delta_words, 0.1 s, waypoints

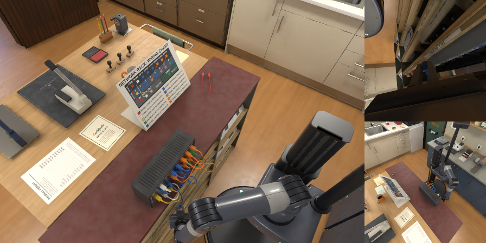R -4 1331 382, -6 63 78, -100 2 -9, 15. Base. Camera 2005, 0 82 58, 100 0 0

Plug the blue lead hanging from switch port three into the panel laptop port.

R right 14 up 18 near 11 tipaway 0 close 15 B500500500
